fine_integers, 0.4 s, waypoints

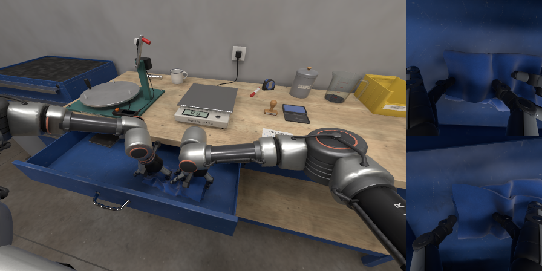R 485 140 30, 0 0 -100, 1 100 0, 67, tips 0 -43 146, 23 97 134, 0 42 147, -23 98 133. L 484 310 29, 20 0 -98, -1 -100 0, 69, tips 0 43 146, 23 -98 133, 0 -43 147, -23 -97 134. Base. Camera 132 21 602, 74 19 -65, 25 -97 0
48454,14017,2953,-106,-31411,77,6749,0,-4304,14572,2303,9719,13397,0,4215,14718,-2303,9762,13337,48366,30963,2890,-31235,121,-3223,6865,0,4308,14561,2303,-9825,13311,0,-4327,14700,-2303,-9694,13402,0,0,0

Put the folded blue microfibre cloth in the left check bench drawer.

48425,13333,2961,-109,-31405,85,8863,0,-5005,14492,2303,10336,12819,0,5600,14516,-2303,10238,12907,48385,31663,2886,-31232,112,-3224,9140,0,6079,14254,2303,-10217,12915,0,-4862,14651,-2303,-10205,12953,0,-18,3
